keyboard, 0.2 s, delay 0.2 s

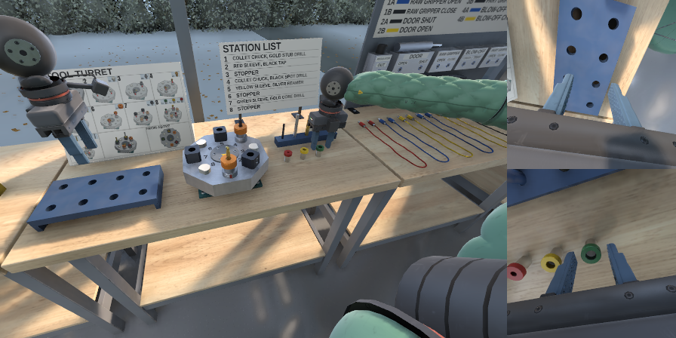R 236 411 603, 0 100 0, 98 0 22, 44. L -385 283 389, 0 100 0, 26 1 -97, 51. Base. Camera 458, 0 65 76, 100 0 0

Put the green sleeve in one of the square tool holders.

R> x40
